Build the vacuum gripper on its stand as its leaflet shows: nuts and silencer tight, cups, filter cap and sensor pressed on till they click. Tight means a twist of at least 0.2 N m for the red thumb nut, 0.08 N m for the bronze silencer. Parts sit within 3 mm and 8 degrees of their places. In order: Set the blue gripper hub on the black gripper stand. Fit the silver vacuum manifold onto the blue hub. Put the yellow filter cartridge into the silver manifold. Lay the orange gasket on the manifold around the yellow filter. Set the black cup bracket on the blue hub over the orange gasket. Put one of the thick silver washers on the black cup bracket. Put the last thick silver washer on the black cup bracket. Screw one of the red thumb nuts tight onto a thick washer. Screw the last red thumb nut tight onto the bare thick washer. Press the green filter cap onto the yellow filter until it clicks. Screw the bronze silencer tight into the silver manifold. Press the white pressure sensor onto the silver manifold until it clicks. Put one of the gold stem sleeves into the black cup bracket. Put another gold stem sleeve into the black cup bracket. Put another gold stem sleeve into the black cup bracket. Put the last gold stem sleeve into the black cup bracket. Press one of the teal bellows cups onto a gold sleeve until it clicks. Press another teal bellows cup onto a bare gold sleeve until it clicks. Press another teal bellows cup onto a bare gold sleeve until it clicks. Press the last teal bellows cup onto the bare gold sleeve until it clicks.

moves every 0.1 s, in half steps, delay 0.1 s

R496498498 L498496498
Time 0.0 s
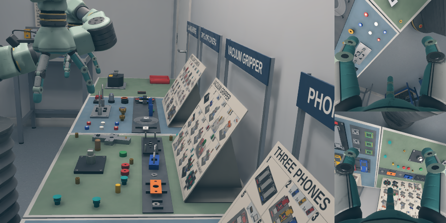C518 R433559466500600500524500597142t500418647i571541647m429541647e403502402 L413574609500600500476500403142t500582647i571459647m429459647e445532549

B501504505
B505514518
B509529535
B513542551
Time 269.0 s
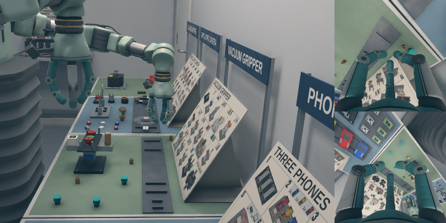C518 R446561452500600501471499596029t500477646i520511646m481512647e423509385 L503615584500600499515501599018t500517646i515492646m486492646e436544610

L546556533502464498500
L519542515
L504524504502492498500
L498508502
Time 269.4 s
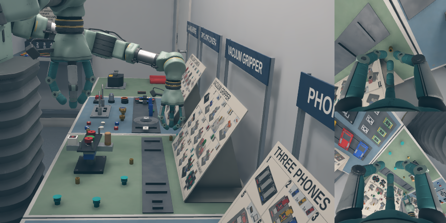C518 R446561452500600501471499596029t500477646i520511646m481512647e423509385 L507622588500600500503500600018t500517646i515492646m486492646e439548602

hold
hold
hold
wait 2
L496496498
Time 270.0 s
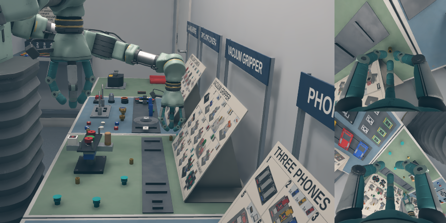C518 R446561452500600501471499596029t500477646i520511646m481512647e423509385 L507622588500600500503500600018t500517646i515492646m486492646e439548602

hold
hold
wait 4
L496510500t500503500i502498500m497498500
L496524500
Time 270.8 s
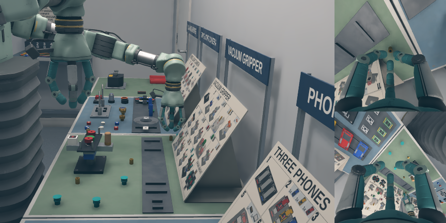C518 R446561452500600501471499596029t500477646i520511646m481512647e423509385 L507622587500600500503500600019t500517646i515491646m485491646e439548602

L496536500
L496540500
L496536500
L496528500
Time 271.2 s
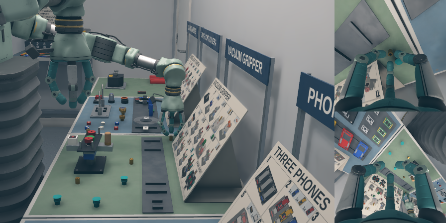C518 R446561452500600501471499596029t500477646i520511646m481512647e423509385 L507628588500600500503500600024t500520647i517490646m483490646e439551599

L496516500498500500500
hold
hold
L496498500500500500500
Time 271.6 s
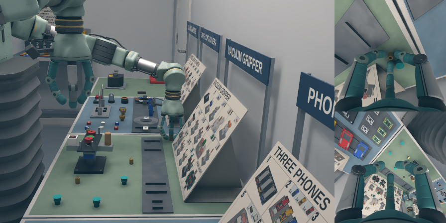C518 R446561452500600501471499596029t500477646i520511646m481512647e423509385 L507631587500600499503501600024t500520647i517490646m483490647e439552598

hold
hold
hold
Lt500495500i496502500m504503500
hold
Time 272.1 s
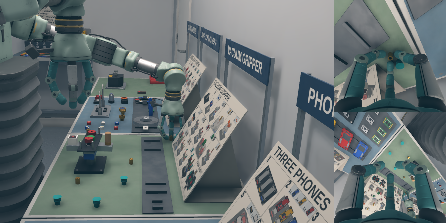C518 R446561452500600501471499596029t500477646i520511646m481512647e423509385 L507631587500600499503501600023t500520647i517490646m483490647e439552597

Lt500495500i496503500m504503500
Lt500495500i496503500m504503500
Lt500495500i496503500m504502500
Lt500495500i496502500m505502500
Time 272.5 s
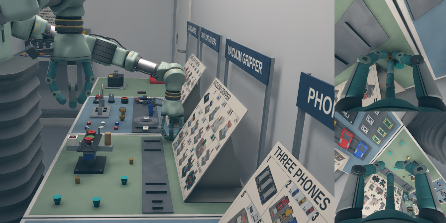C518 R446561452500600501471499596029t500477646i520511646m481512647e423509385 L507631587500600500503500600011t500512647i512493647m488493647e439552597

Lt500499499i498501499m502501499
Lt500495497i493504496m507504496
Lt500491495i488507493m512507493
Lt500489494i486508491m514508491
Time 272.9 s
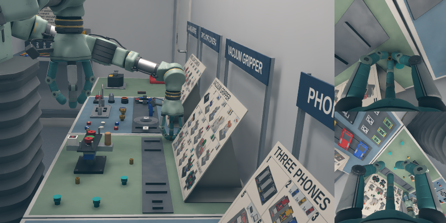C518 R446561452500600501471499596029t500477646i520511646m481512647e423509385 L507631587500600500503500600008t500511646i511494647m489494647e439552597

L494484498m513507492
L490464497
L475444485500512500500t500491495
L452434467500530500500
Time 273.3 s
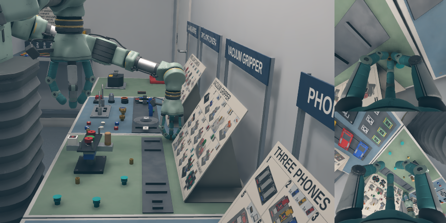C518 R446561452500600501471499596029t500477646i520511646m481512647e423509385 L507627587500600500503500600007t500510646i511494646m490495646e439551600

L429432448500554500500
L408438433500576500500
L397444426500592500500
L395450424500602502500
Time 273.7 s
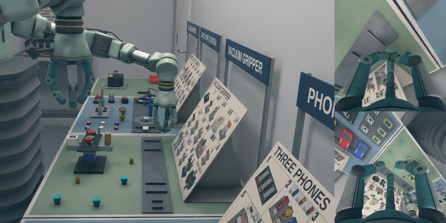C518 R446561452500600501471499596029t500477646i520511646m481512647e423509385 L497619579501600500530500595007t500511646i511494646m490495646e434546612

L397454426500608502500
L402458428500610502500
L406460429500610502500
L408460431500610502500
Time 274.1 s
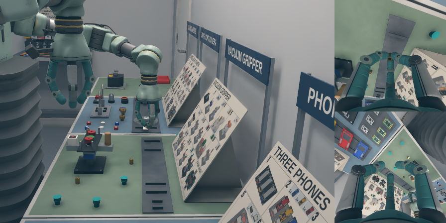C518 R446561452500600501471499596029t500477646i520511646m481512647e423509385 L482612568501600500577499564007t500511646i511494646m490495646e432540617

L408458433500610502500
L406456431500610502500i487509492m513505493
L404456430500608502500
L397456424500608502500
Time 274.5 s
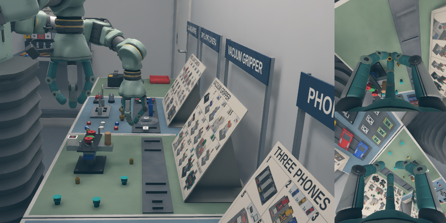C518 R446561452500600501471499596029t500477646i520511646m481512647e423509385 L468606557500600501600499510007t500511646i511494646m490495646e433534617

L395456424500602502500
L395462424500592502500
L408476433500574502500
L431498450500550502500
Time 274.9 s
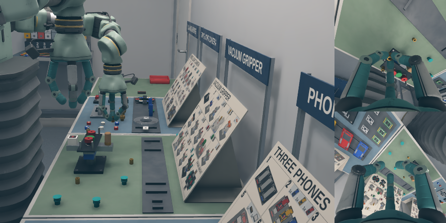C518 R446561452500600501471499596029t500477646i520511646m481512647e423509385 L452599545500600501590500457007t500511646i511494646m490495646e438529612

L458514470500528502500
L479516487
hold
L494502500498502500500
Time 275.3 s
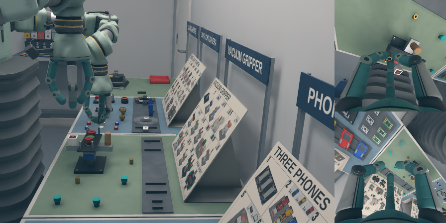C518 R446561452500600501471499596029t500477646i520511646m481512647e423509385 L445601540500600501582501442007t500511646i511494646m490495646e440530608

hold
hold
hold
hold
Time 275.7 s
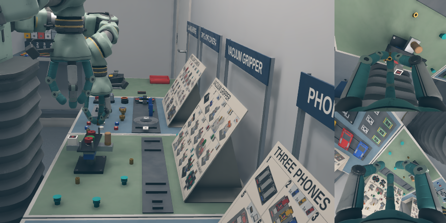C518 R446561452500600501471499596029t500477646i520511646m481512647e423509385 L445601540500600500581500442007t500511646i511494646m490495646e439530609

hold
hold
L498498502
L498500504
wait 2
L498498502
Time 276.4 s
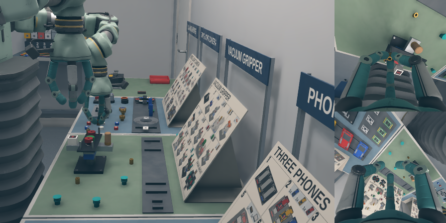C518 R446561452500600501471499596029t500477646i520511646m481512647e423509385 L445602540500600500581501442007t500511646i511494646m490495646e439531609

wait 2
L498500500
L500504498
L500508498
L500512498
L498514500
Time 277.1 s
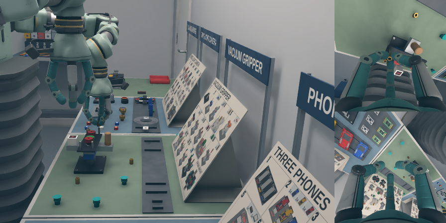C518 R446561452500600501471499596029t500477646i520511646m481512647e423509385 L445603540500600500581501442007t500511646i511494646m490495646e439531608

L498514502
L498514502500500500500
L498514502
L498514502t501491496i486508492
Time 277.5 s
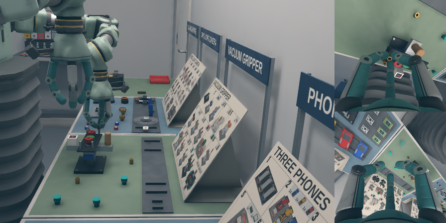C518 R446561452500600501471499596029t500477646i520511646m481512647e423509385 L446605540499600500581501442007t500511646i511494646m490495646e439533608

L496514500
L496514500
L496514500
L498512502
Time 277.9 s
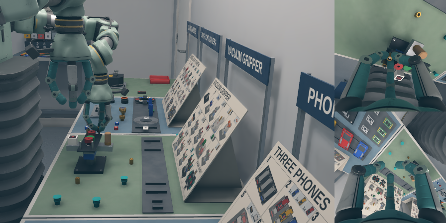C518 R446561452500600501471499596029t500477646i520511646m481512647e423509385 L445608540499600500581501442007t500511646i511494646m490495646e439535608

L498512502
L498510502
hold
hold
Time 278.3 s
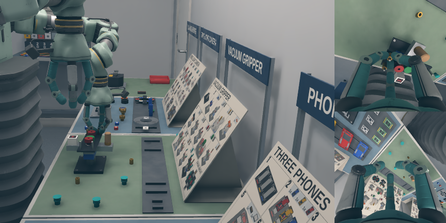C518 R446561452500600501471499596029t500477646i520511646m481512647e423509385 L445610540499600500581501442007t500511646i511494646m490495646e439536608

hold
Lt501492496i487507493m511505494
Lt500497499i495503498m505502498
Lt500501500i501500500m499500500
Lt500502500i502499500m498499500
Lt500503500i502499500m498498500
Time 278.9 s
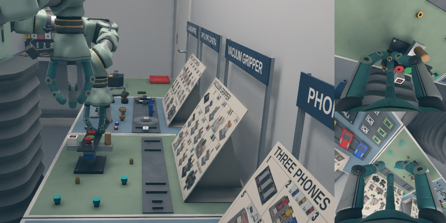C518 R446561452500600501471499596029t500477646i520511646m481512647e423509385 L445610540499600500581501442010t500512647i512493647m489494647e439536608

Lt500503500i503498500m498498500
Lm498499500
Lt500502500i501499500m498499500
L498496500
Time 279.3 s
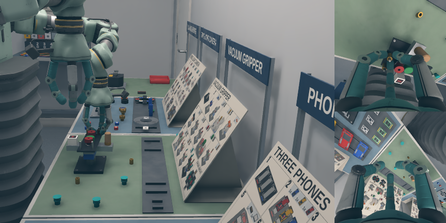C518 R446561452500600501471499596029t500477646i520511646m481512647e423509385 L445610540499600500581501442016t500515647i515492647m486492646e439536608

L500476500500502500500t500501500
L504454498500504500500t500501500
L533446488500520500500
L569456476500542500500
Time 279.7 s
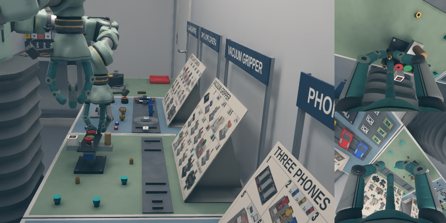C518 R446561452500600501471499596029t500477646i520511646m481512647e423509385 L447605539499600500580501440018t500517647i515491647m486492646e440533608

L604488464500564500500
L622522457500580500500
L618560459500584500500
L600588466498582498500
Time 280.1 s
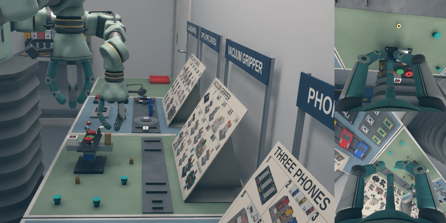C518 R446561452500600501471499596029t500477646i520511646m481512647e423509385 L464606533499600501552501415018t500517647i515491647m486492646e445529598

L567596478498566498500
L537588490498546498500
L512562497
hold
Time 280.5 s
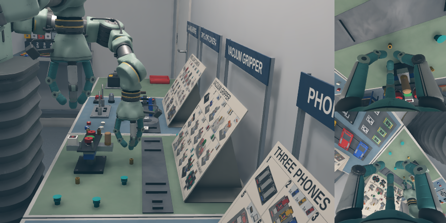C518 R446561452500600501471499596029t500477646i520511646m481512647e423509385 L473620530499600501525501403018t500517647i515491647m486492646e446536590

L498512502500504498500
hold
hold
hold
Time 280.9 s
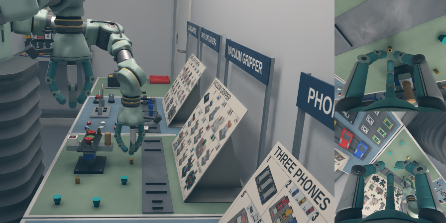C518 R446561452500600501471499596029t500477646i520511646m481512647e423509385 L473622530500600501523501403018t500517647i515491647m486492646e446537590

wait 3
L498510502t500503500i502499500m497498500
L500522502
L502536502
L502540502498500498500
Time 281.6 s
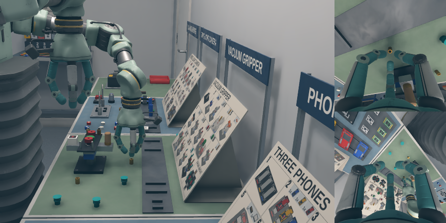C518 R446561452500600501471499596029t500477646i520511646m481512647e423509385 L473625530500600501523501403023t500520647i516491647m483490646e446539589

L500536502
L498528502
hold
hold
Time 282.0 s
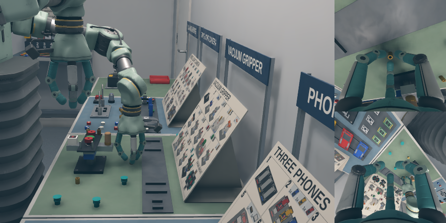C518 R446561452500600501471499596029t500477646i520511646m481512647e423509385 L473630530500600500523500403023t500520647i517490647m483490647e445543589

hold
hold
Lt500496500i496502500m504502500
L498498502t500495500i495503500
Lt500495500i495503500m504502500
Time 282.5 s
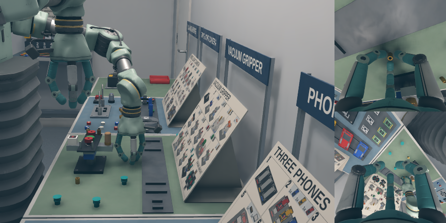C518 R446561452500600501471499596029t500477646i520511646m481512647e423509385 L473631530500600500523500403018t500517647i514492647m485491647e445543589

Lt500495500i495503500m504503500
Lt500495500i495503500m504503500
Lt500495500i495503500m504503500
Lt500498499i496502498m503501499
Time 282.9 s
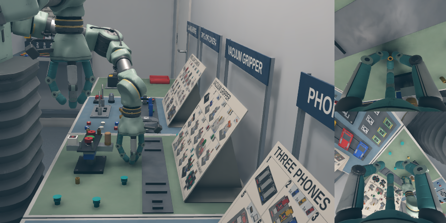C518 R446561452500600501471499596029t500477646i520511646m481512647e423509385 L473631530500600500523500403010t500512647i511494648m488493647e445543589

Lt500494496i491505494m508504495
Lt500490494i487508491m513507492
Lt500489494i486509490m514508491
L498494500i486509491m513507492
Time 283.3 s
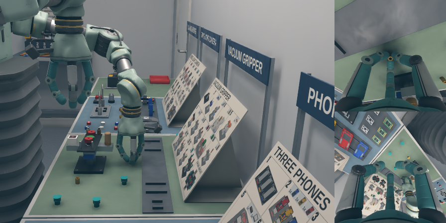C518 R446561452500600501471499596029t500477646i520511646m481512647e423509385 L473631530500600500523500403007t500512646i509494647m489494646e445543589

L498474500
L498448500i487508492
L498410502500502500500
L496382502500504500500
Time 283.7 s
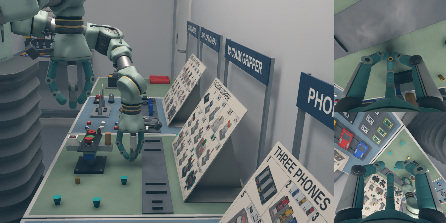C518 R446561452500600501471499596029t500477646i520511646m481512647e423509385 L474625530500600500523500403007t500512646i509494647m489494646e446539590

L490364499500506500500
L479360489500508500500
L454378467500510500500
L429404444500510502500
